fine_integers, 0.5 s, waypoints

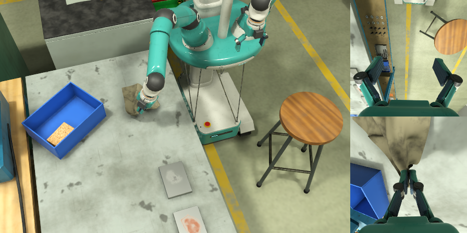R 472 -545 955, -21 -25 -95, 72 61 -32, 3. L 434 -63 1151, 0 0 -100, 0 100 0, 96. Camera 1357 -680 2222, -53 17 -83, 30 96 1
47186,-54542,95460,-12560,-27424,4831,326,43437,-6332,115119,-11,-31405,1,9600

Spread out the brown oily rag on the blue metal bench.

49939,-53770,94324,-13156,-27359,4368,268,43454,-6338,115111,-11,-31411,2,9600
